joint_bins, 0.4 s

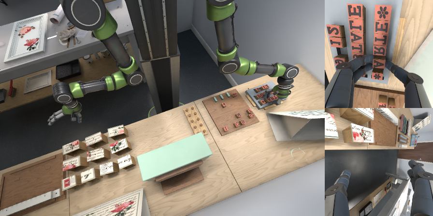R joints 70 -15 125 0 -100 0, 217 -594 1083, 26 -72 -65, 22 -61 76, 126, tips 0 -75 146, 12 74 147, -12 74 147. L joints 78 13 68 34 -70 103, 219 677 896, -10 -1 -99, 98 17 -10, 24, tips 0 21 145, 12 -20 146, -12 -20 147. Torso joints 828. Base. Camera 611 -22 1799, -46 -2 -89, 15 98 -10

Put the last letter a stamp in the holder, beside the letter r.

128 128 128 128 128 128 255 128 128 128 128 128 128 128 128 128 132 129 125 136 128 121 18 128 128 128 128 128 128 128 128 128 128 128 128 128
